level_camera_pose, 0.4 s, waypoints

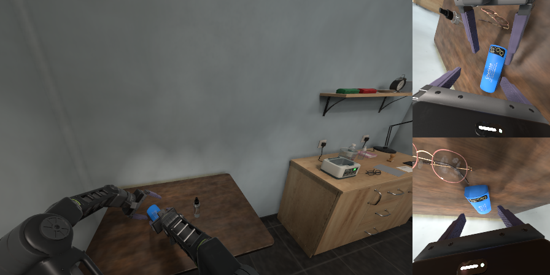R -248 663 543, -47 61 64, -71 16 -68, 88. L -301 636 581, 44 77 47, -53 64 -55, 110. Camera 740, 0 35 93, 100 0 0
R438666386453561564429516432088 L425659395544577547447564445110

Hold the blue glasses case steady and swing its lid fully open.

R438668387453561564428515432088 L425661396545576547447564445110
